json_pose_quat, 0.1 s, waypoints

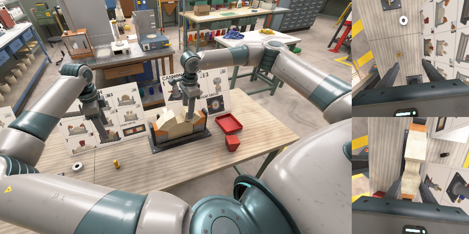R 589 31 166, 0 4 -100, 100 -8 0, 56. L 616 417 198, 1 0 -100, 100 -8 1, 80. Base. Camera 51 313 693, 68 -28 -68, -41 -91 -4
{"right": {"position": [0.589, 0.031, 0.166], "rotation": [0.014, -0.733, -0.680, -0.012], "gripper": 0.056}, "left": {"position": [0.616, 0.417, 0.198], "rotation": [0.004, 0.734, 0.679, 0.000], "gripper": 0.080}, "base": [0.000, 0.000, 0.000]}

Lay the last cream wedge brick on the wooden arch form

{"right": {"position": [0.589, 0.032, 0.161], "rotation": [0.009, -0.733, -0.680, -0.011], "gripper": 0.046}, "base": [0.001, -0.001, 0.000]}
